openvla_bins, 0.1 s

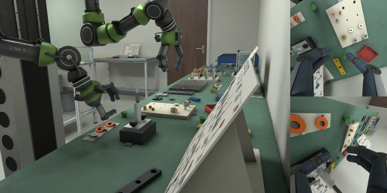R -104 33 849, 60 39 70, 0 -87 49, 35, tips 0 -27 129, 12 25 130, -12 25 131. L 104 -114 923, 3 97 23, 80 -16 58, 40, tips 0 29 145, 12 -28 146, -12 -28 146. Base. Camera 313, -3 -97 -23

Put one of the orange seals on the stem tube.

126 131 130 114 107 118 71 128 128 128 128 128 128 128 128 128 128 128 128 128 128 128 82 128 128 128 128 128 128 128 128 128 128 128 128
